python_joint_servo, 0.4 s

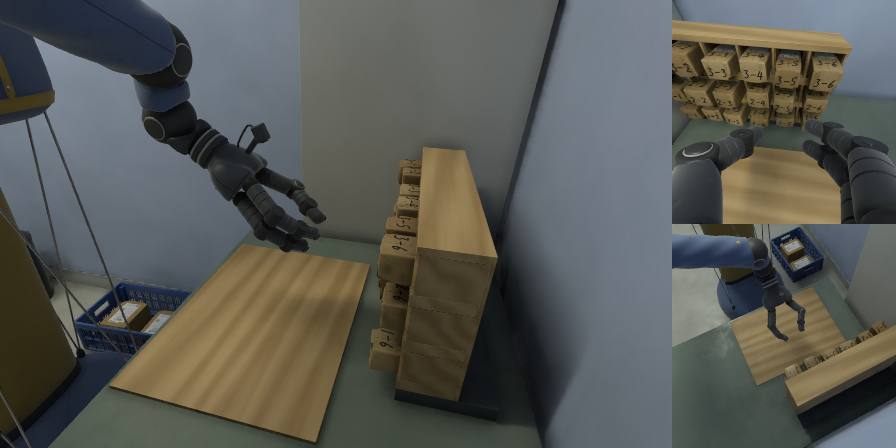R joints 93 30 -118 115 -53 -63 -105, 840 -92 229, 81 -1 -58, -1 -100 0, 51, tips 0 -38 177, 15 36 179, -15 36 178. Torso joints 850. Base. Camera 972 -593 503, -15 87 -47, 98 18 2
arm.servo_j([1.617, 0.527, -2.053, 2.012, -0.925, -1.094, -1.828])
arm.gripper.move(0.051)
arm.move_thumb(0.000, -0.038, 0.177)
arm.move_index(0.015, 0.036, 0.179)
arm.move_middle(-0.015, 0.036, 0.178)
torso.move(0.850)
base.move(0.000, 0.000, 0.000)

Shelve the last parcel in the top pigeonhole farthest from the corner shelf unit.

arm.servo_j([1.443, 0.466, -1.919, 2.026, -1.241, -1.380, -1.586])
arm.gripper.move(0.094)
arm.move_thumb(0.000, -0.054, 0.177)
arm.move_index(0.015, 0.053, 0.179)
arm.move_middle(-0.015, 0.053, 0.178)
torso.move(0.849)
base.move(0.000, 0.000, -0.001)
